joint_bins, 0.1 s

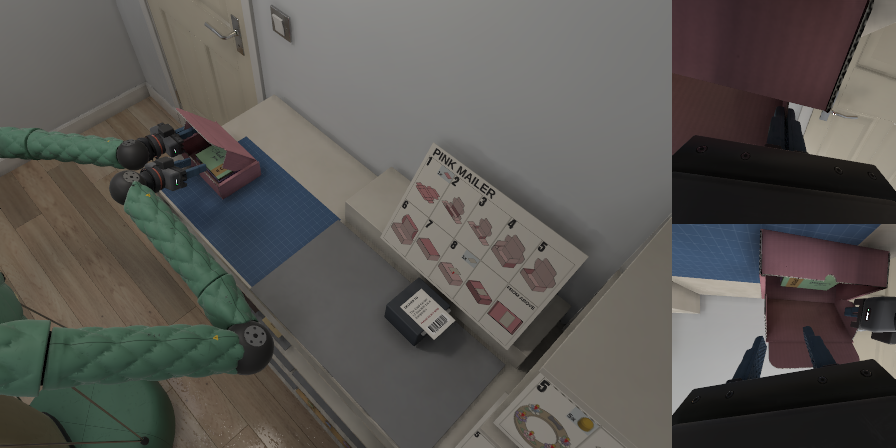R joints 59 30 -78 127 0 -89 61, 708 35 161, 90 12 -41, -23 94 -24, 53. L joints 34 46 -53 119 -20 -62 77, 813 214 100, 98 2 -17, -3 100 -4, 2. Torso joints 735. Base. Camera 364 -914 1253, 38 41 -83, 73 -68 0

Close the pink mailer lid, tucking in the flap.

140 128 129 127 157 128 108 122 128 128 128 128 128 128 128 1 127 128 128 128
